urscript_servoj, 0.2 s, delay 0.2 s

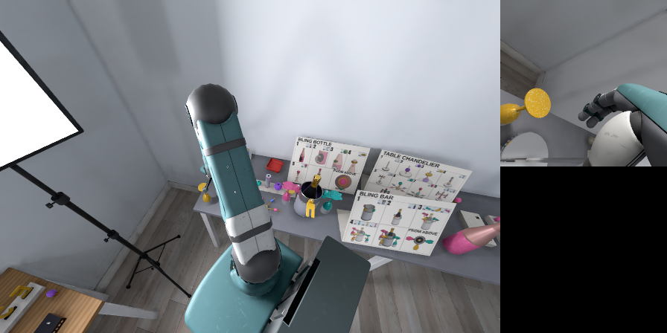R joints 27 33 129 -23 -30, 487 -223 259, -3 -32 -95, 100 -7 -1, 71, tips 15 4 124, 24 89 126, 7 89 125. Torso joints 804. Base. Head -52 49. Camera -11 112 993, 41 -52 -75, -78 -62 0
servoj([0.4749, 0.5817, 2.2598, -0.4055, -0.5165])
rq_move(68)
set_thumb([0.015, 0.004, 0.124])
set_index([0.024, 0.089, 0.126])
set_middle([0.007, 0.089, 0.125])
set_torso([0.804])
set_base([0.000, 0.000, 0.0000])
set_head([-0.8997, 0.8499])

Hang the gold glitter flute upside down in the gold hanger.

servoj([0.3918, 0.7776, 2.0963, -0.4402, -0.5002])
rq_move(67)
set_middle([0.007, 0.090, 0.125])
set_base([0.000, 0.000, 0.0004])
